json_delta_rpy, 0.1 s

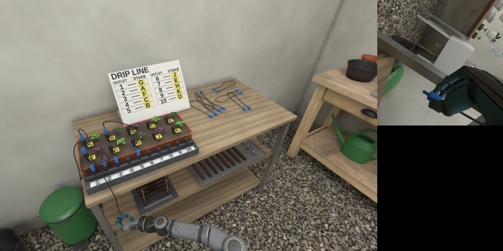R 579 162 609, 92 28 -27, -28 96 5, 8, tips 13 29 104, 18 48 106, 3 50 105. Base. Camera 31 66 1544, 71 -32 -63, -40 -91 0

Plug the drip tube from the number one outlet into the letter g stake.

{"arm": {"position": {"x": -8.4, "y": -4.7, "z": 17.7}, "rotation": {"roll": -0.6, "pitch": 0.5, "yaw": -1.5}, "grip": 0.00}}
